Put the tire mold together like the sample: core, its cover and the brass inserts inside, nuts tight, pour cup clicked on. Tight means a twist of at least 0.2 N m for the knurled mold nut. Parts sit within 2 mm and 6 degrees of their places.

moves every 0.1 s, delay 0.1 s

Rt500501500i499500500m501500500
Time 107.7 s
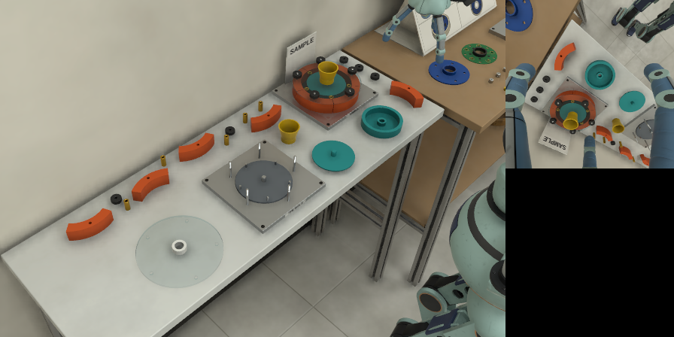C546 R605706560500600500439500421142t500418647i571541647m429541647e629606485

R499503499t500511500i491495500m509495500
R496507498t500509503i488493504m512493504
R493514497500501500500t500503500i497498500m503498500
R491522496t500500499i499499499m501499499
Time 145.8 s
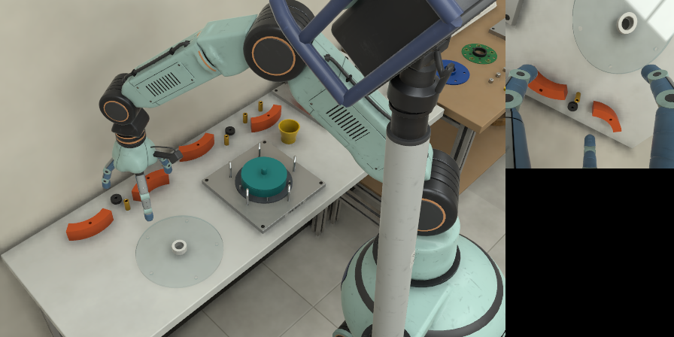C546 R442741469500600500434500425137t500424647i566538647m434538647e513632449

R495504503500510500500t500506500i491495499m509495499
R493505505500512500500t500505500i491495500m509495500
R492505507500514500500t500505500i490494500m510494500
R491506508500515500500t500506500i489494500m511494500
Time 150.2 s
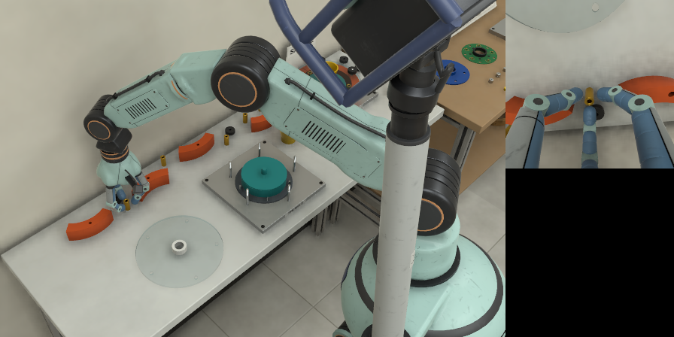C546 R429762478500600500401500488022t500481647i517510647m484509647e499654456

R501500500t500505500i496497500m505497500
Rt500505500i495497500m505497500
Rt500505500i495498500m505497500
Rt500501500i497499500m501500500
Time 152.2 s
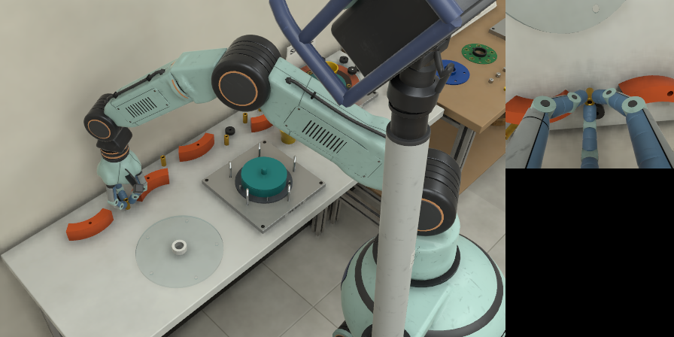C546 R429761478500600500401500488008t500488646i511506646m490506647e500653456

R501487500
R502483500
R505480500
R508478500
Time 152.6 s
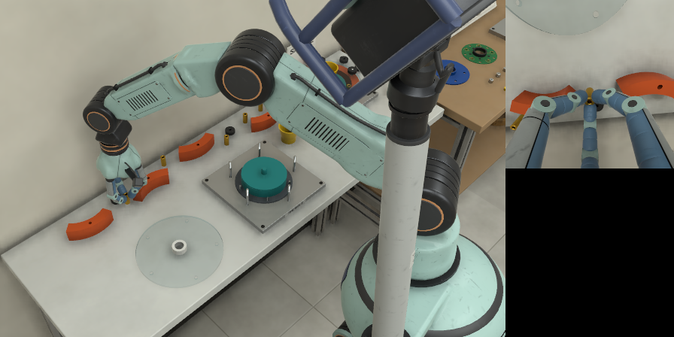C546 R430755478500600500401500488008t500488646i511505646m490506647e501650455

R514478500500498500500
R520480500500496500500m508493495
R527484501500495500500
R532489501500494499500
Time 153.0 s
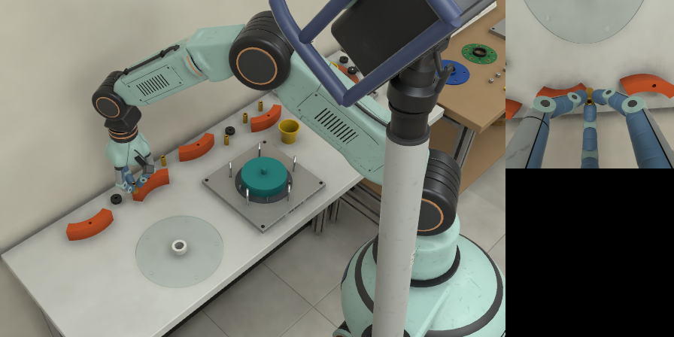C546 R437746478500600500401500485008t500488646i511505646m490506647e507640454

R538492501500492499500
R541495501500491499500
R544496502500491499500
R544495502499490499500
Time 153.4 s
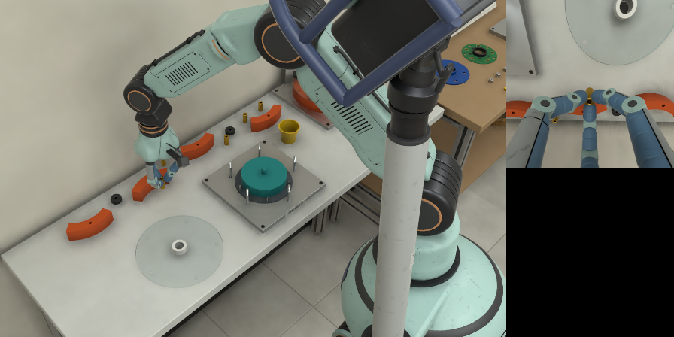C546 R454743479500600500404500473008t500488646i511505646m490506647e517629454

R543496502499490500500
R542498501500491500500
R542500502500491499500
R544501503500491499500
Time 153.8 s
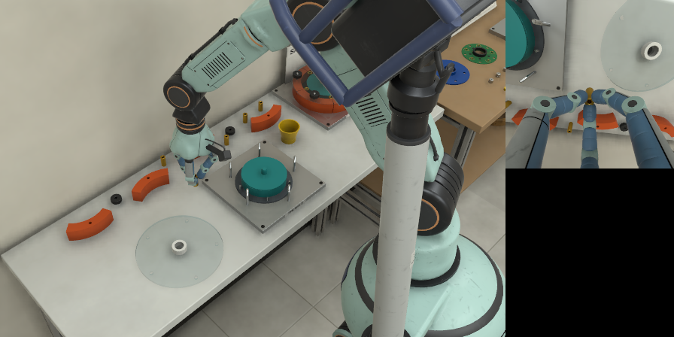C546 R472741479499600500409499459008t500488646i511505646m490506647e529620453

R544500503500491499500
R543499502500491499500
R541499502500491499500
R539500501500492499500
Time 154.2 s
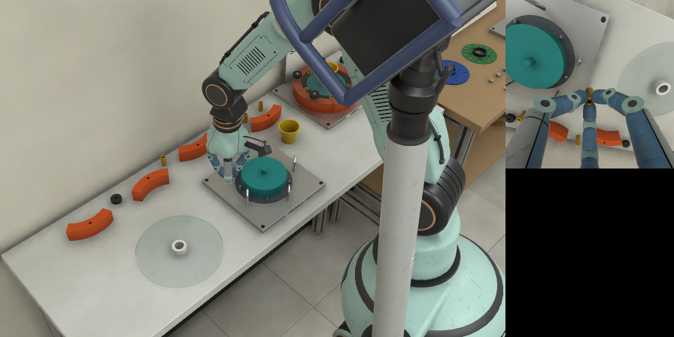C546 R491742480500600500415500447008t500488646i511505646m490506647e539614451

R534502501500494499500i493498497
R529505502500496499500
R523507502500497499500
R518507502
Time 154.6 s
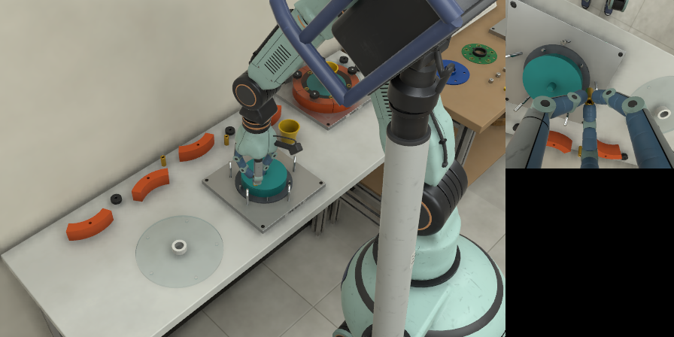C546 R505743481500600500420500440008t500488646i510506646m490506647e547610450

R513508501
R510509501
R507509501
R504507500
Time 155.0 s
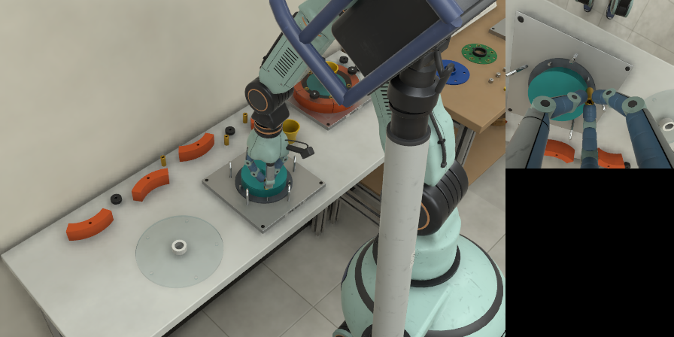C546 R511747482500600500420500440008t500488646i510506646m490506647e547611452

R502506500
R501505501
R500503500
R500502500
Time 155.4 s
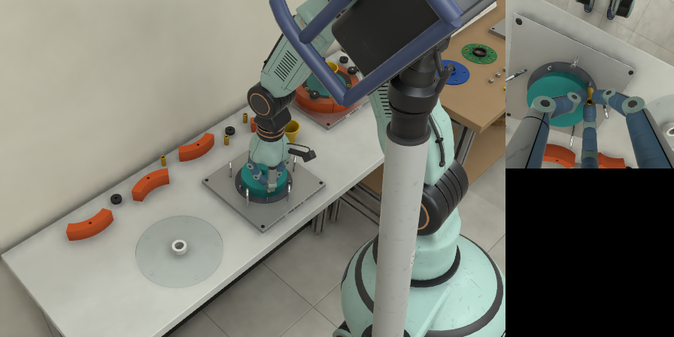C546 R512749482501600500420500440008t500488646i510506646m490506647e546612453

Ri494497497m509493494
hold
hold
R499500500
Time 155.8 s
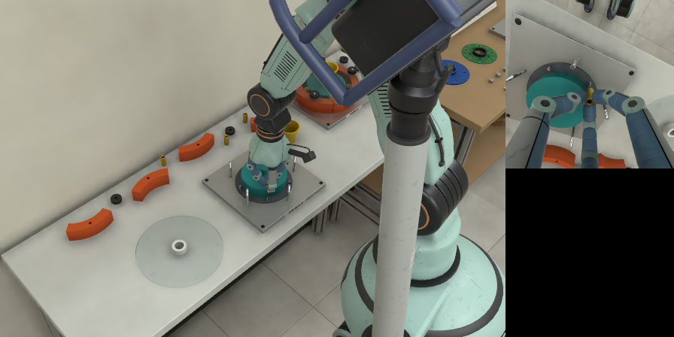C546 R512749482501600500420500440008t500488646i510506646m490506647e545612453

R499501500
R499502500
R499503501
R499504501
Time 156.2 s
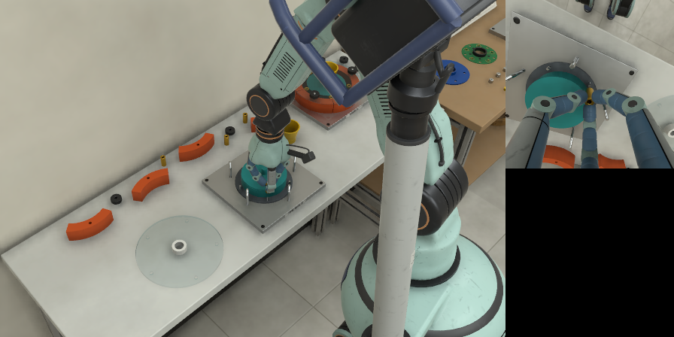C546 R511750482501600500420500440008t500488646i510506646m490506647e545612454

R499505501
R499505500
R500506499
R500505499
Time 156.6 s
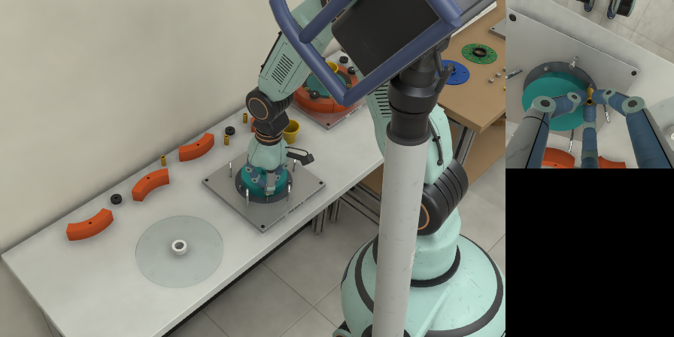C546 R511752482501600500420500440008t500488646i510506646m490506646e543613455

R499503500
R500503501
hold
hold
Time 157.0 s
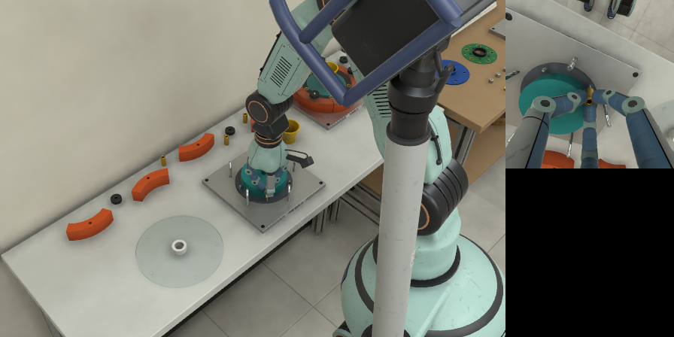C546 R511754482501600500420500440008t500488646i510506646m490506646e542614456

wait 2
R500501500i495497497
hold
R500501499
R500501499
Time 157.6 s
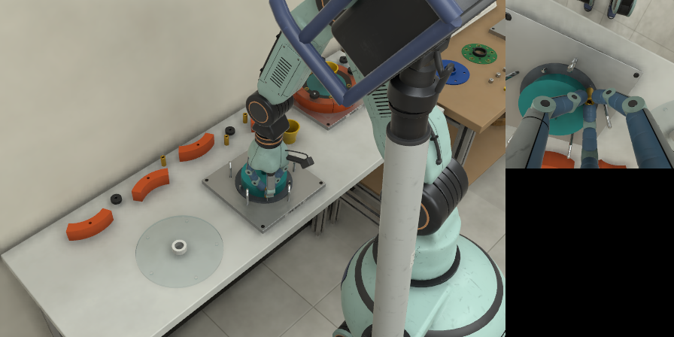C546 R511754482501600500420500440008t500488646i511505646m490506646e542614456

R500501499
R500502500
R500502500
R500502500
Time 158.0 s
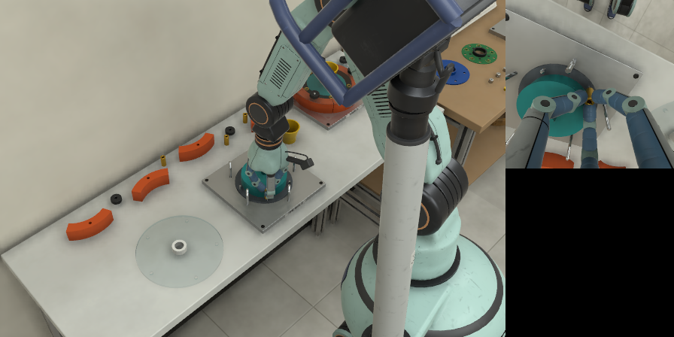C546 R511755482501600500420500440008t500488646i511505646m490506646e541615457

hold
R500500500
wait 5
Ri495498498m508493495
R501500500t500503499i498499499m504497498
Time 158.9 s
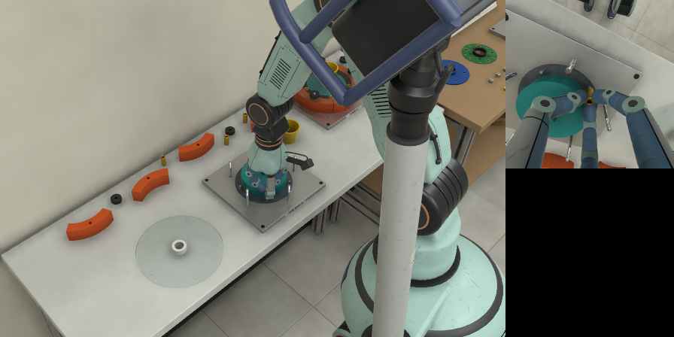C546 R511755482501600500420500440008t500488646i511505646m490506646e541615457

Rt500499500i501500500m499500500
Rt500498500i502501500m498501500
Rt500498500
hold
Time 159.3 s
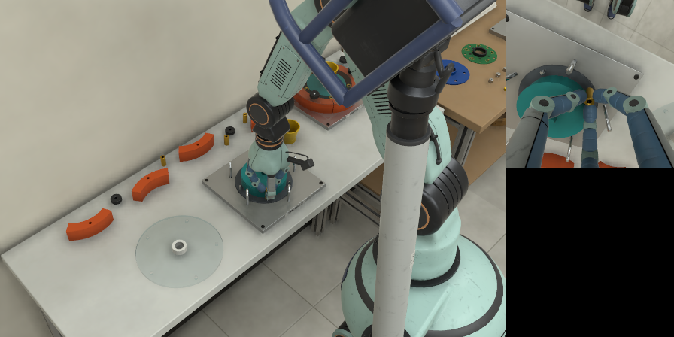C546 R511755482501600500420500440011t500486646i512506646m488507647e541615457

hold
hold
hold
hold
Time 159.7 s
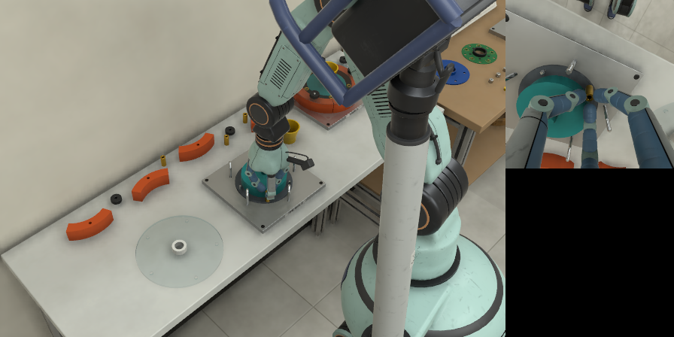C546 R511755482501600500420500440012t500486646i513506646m488507646e541615457

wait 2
R500499501t500496500i502502500m497502500
R500497501t500495500
R499493500t500497500m496502500
R497489500500499500500t500499500i502501500
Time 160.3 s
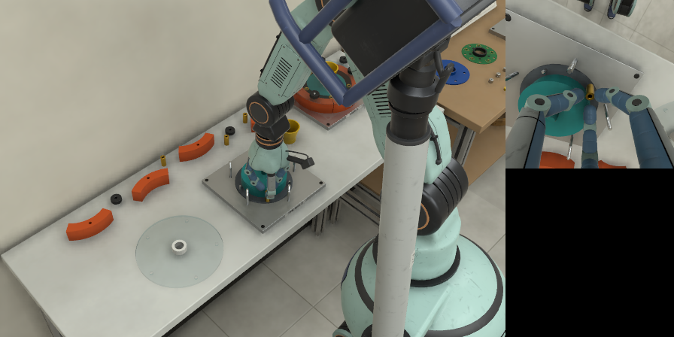C546 R511754482501600500420500440018t500482646i514508646m486508646e542615457

R495485502
R492483504501498501500
R487483506501496501500
R481484508501493501500
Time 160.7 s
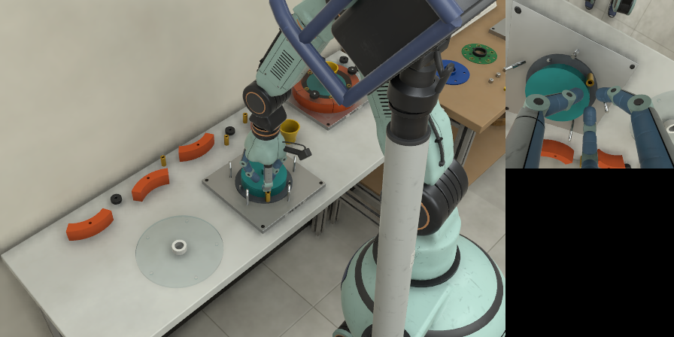C546 R508748483500600501422500437020t500482646i516509646m484509646e545612453

R476489511502491501500
R472493513503489501500
R467496516503487502500
R464497517503485502500
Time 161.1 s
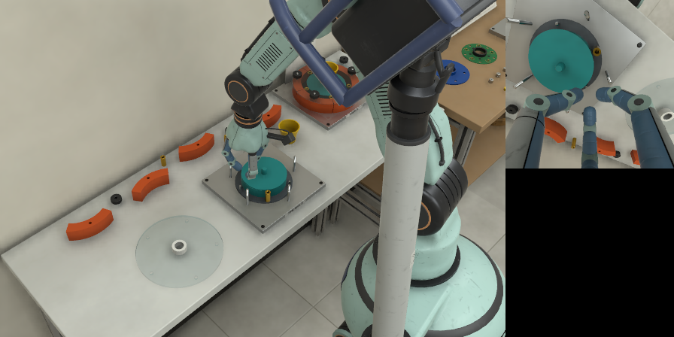C546 R497743488498600504432501427021t500482646i516509646m484509646e543612453

R462498518504485502500
R462498518504485503500
R462500518504486503500
R462503517504487502500
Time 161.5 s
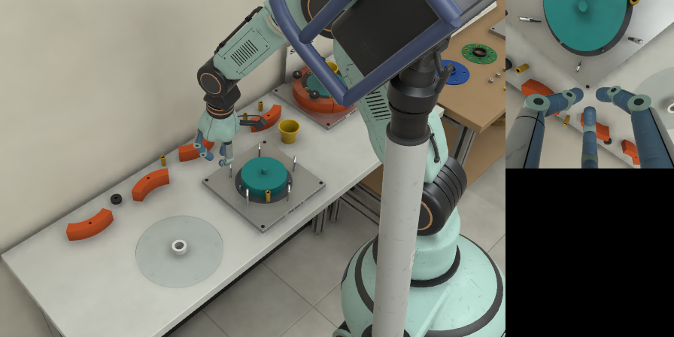C546 R481742496494599508450504413021t500482646i516509646m484509646e536617457

R461506518503488502500
R462509518503490502500
R464511519503491501500
R466512519502492501500
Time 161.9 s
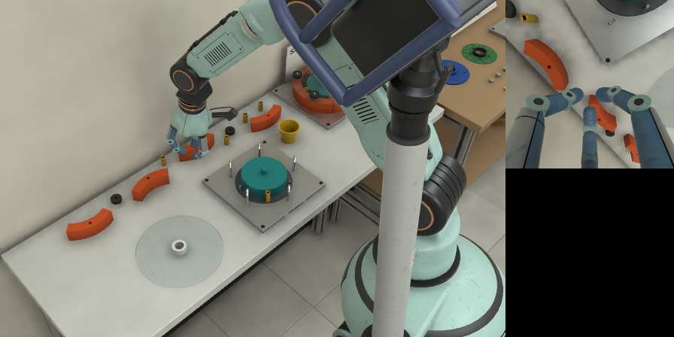C546 R464745504491599511465507406021t500482646i516509646m484509646e527625461

R470513518502494501500
R474512516502495501500
R480511512502496501500
R485510509501497501500
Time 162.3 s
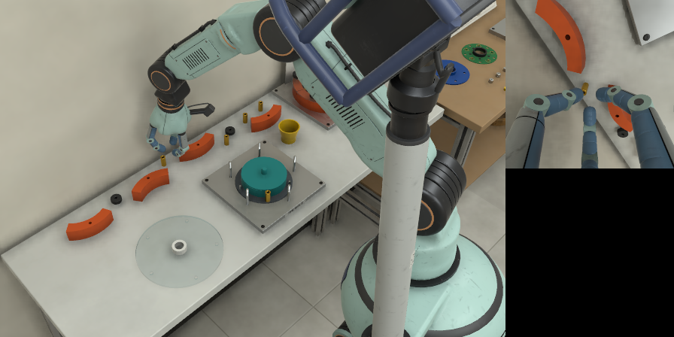C546 R452750512489599512474509404021t500482646i516509646m484509646e518635466

R489509506
R493507504
R496506503
R497504502
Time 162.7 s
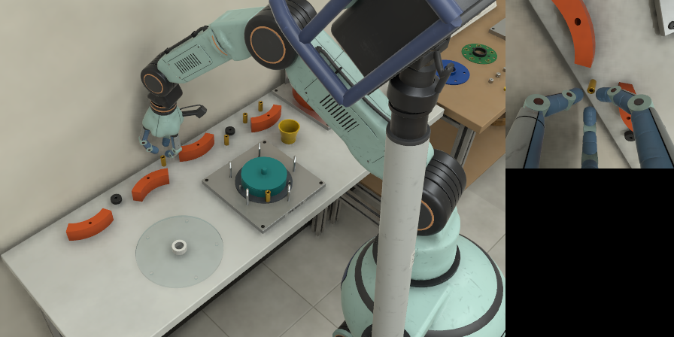C546 R448754514489599512476509403021t500482646i516509646m484509646e514641469

R499503501
R500502501
hold
R500501500
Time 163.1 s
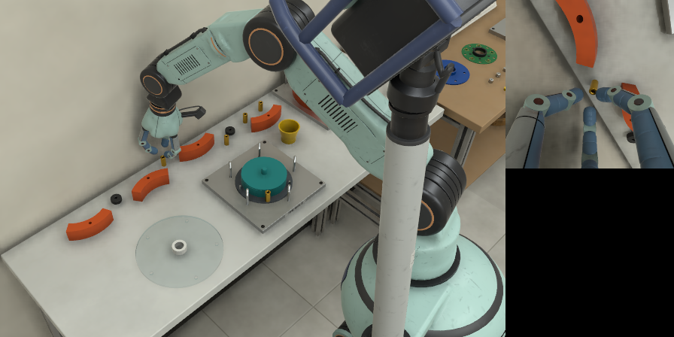C546 R447755515488599512476509403021t500482646i516509646m484509646e514642469

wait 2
R500501500
R500502500
R500503500
R500505499
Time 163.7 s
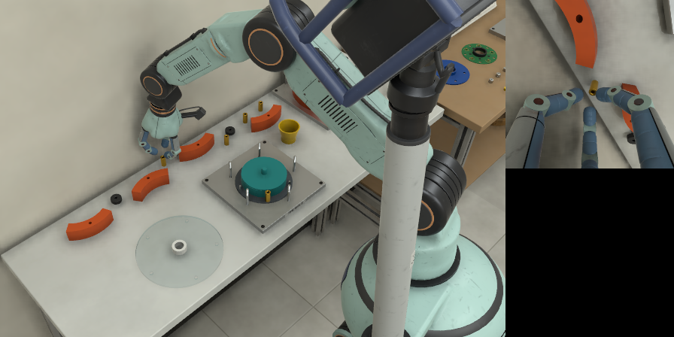C546 R447756515488599513476509403021t500482646i516509646m484509646e513642469

R500506499
R499506499
R500506499
R501506499
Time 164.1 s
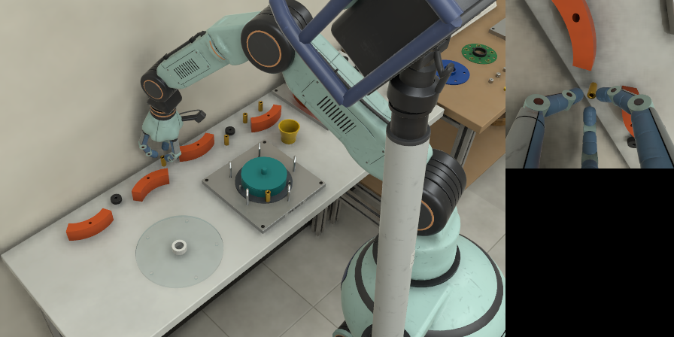C546 R447758514488599512476509403021t500482646i516509646m484509646e513644470

R500505500
R499505500
R499505500
R499504500
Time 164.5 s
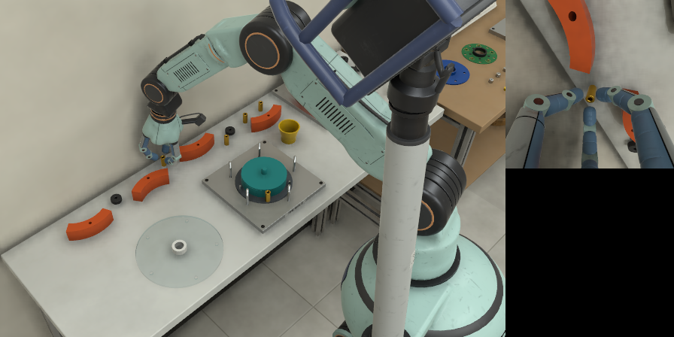C546 R447760514488599513476509403021t500482646i516509646m484509646e512645470

R500503500
R500502500
hold
hold
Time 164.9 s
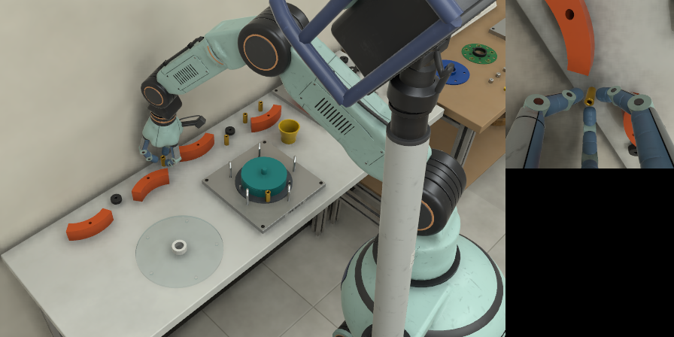C546 R447762514488599512476509403021t500482646i516509646m484509646e511646470

Rt500505500i496498500m504498500
hold
Rt500505500m504498500
Rt500505500i496498500m504497500
Rt500505500i496498500m504498500
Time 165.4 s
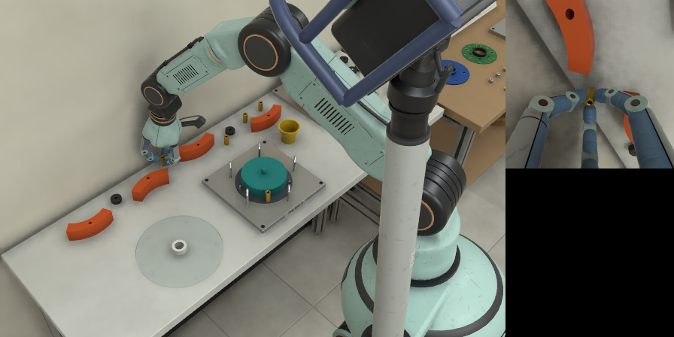C546 R447762514488599513476509403013t500486646i513507646m487508647e511646470

Rt500499500i500501500m502499500
Rt500503498i496498497m505497497
Rt500506496i492495495m508495495
Rm508495495
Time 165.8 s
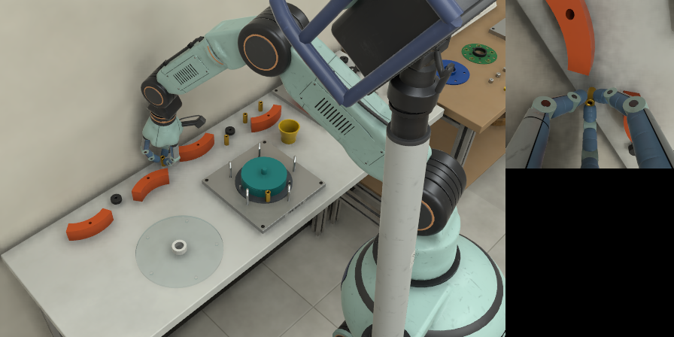C546 R447762514488599513476509403010t500488647i512507647m489507647e512646470

hold
hold
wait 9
R501500500
R501498499
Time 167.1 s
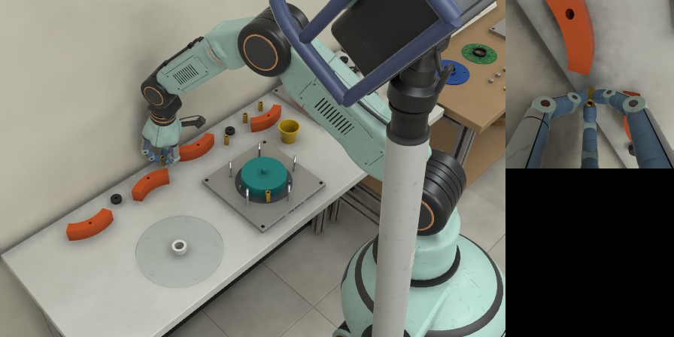C546 R447762514488599513476509403008t500489646i511506646m489506646e511646470

R501495499
R502492499
R503488499
R503483498
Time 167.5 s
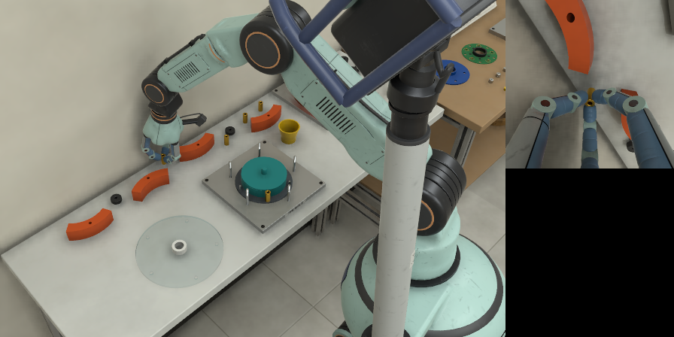C546 R447759514488599513476509403008t500489646i511506646m489506646e512644470

R505480497500502500500
R507479496500504500500
R509480494500506500500
R511481493500509500500
